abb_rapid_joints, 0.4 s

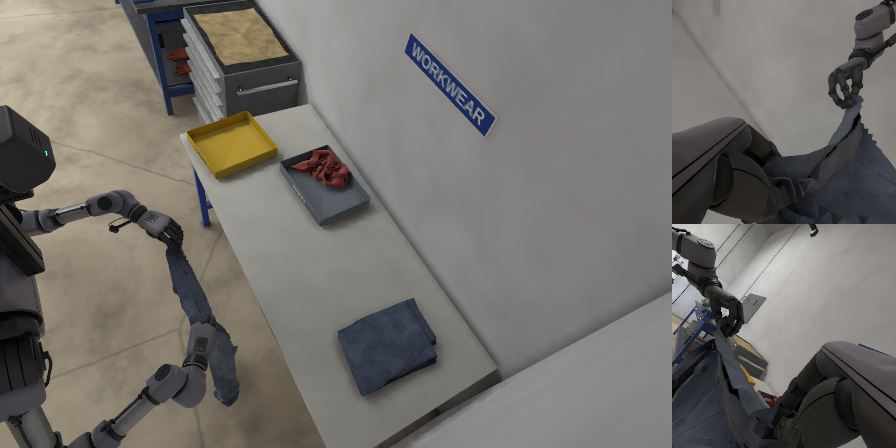R joints -15 26 127 80 -53 -52, 399 -153 1151, 32 52 -79, 42 67 61, 0, tips 11 43 123, 21 50 126, 5 57 124, -11 49 122, -29 50 109. L joints -17 24 129 76 -51 -51, 399 154 1150, 35 -50 -79, -45 65 -61, 0, tips 12 -51 122, 22 -63 125, 5 -64 126, -12 -57 121, -30 -58 109. Torso joints 703. Base. Camera 356 -658 2415, 39 44 -81, 87 -48 16
T_ROB_R: MoveAbsJ [-15.5,25.6,127.1,80.0,-53.2,-52.5], vmax, fine, tool0;
T_ROB_R: g_MoveTo 0.0;
T_ROB_R: Set_thumb [10.8,43.0,122.9];
T_ROB_R: Set_index [20.6,49.9,125.5];
T_ROB_R: Set_middle [5.0,57.4,124.1];
T_ROB_R: Set_ring [-10.9,49.3,121.9];
T_ROB_R: Set_little [-28.7,50.3,109.5];
T_ROB_L: MoveAbsJ [-17.2,24.2,128.6,76.2,-51.2,-50.8], vmax, fine, tool0;
T_ROB_L: g_MoveTo 0.0;
T_ROB_L: Set_thumb [11.8,-50.5,121.9];
T_ROB_L: Set_index [21.9,-63.2,125.3];
T_ROB_L: Set_middle [5.0,-64.2,126.0];
T_ROB_L: Set_ring [-11.7,-57.0,121.4];
T_ROB_L: Set_little [-30.3,-57.8,109.4];
Set_torso [703.2];
Set_base [0.0,0.0,0.0];

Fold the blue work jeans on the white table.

T_ROB_R: MoveAbsJ [-8.8,25.8,127.5,79.2,-54.0,-46.1], vmax, fine, tool0;
T_ROB_R: Set_thumb [20.0,74.5,105.2];
T_ROB_R: Set_index [18.7,28.2,114.7];
T_ROB_R: Set_middle [5.0,52.3,120.9];
T_ROB_R: Set_ring [-11.0,49.4,121.8];
T_ROB_R: Set_little [-28.3,50.5,109.5];
T_ROB_L: MoveAbsJ [-10.6,25.4,129.2,76.0,-51.6,-44.1], vmax, fine, tool0;
T_ROB_L: Set_thumb [19.7,-78.4,105.3];
T_ROB_L: Set_index [20.0,-43.4,117.5];
T_ROB_L: Set_middle [5.0,-52.4,120.9];
T_ROB_L: Set_ring [-11.9,-57.3,121.4];
T_ROB_L: Set_little [-30.3,-58.4,109.4];
